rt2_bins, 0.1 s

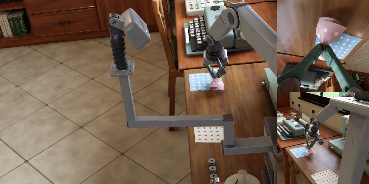R 569 189 64, 35 -3 -93, 8 100 -1, 2. Camera -985 298 1035, 83 11 -55, 4 -99 -14

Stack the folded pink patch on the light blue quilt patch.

0 133 132 123 128 123 130 253
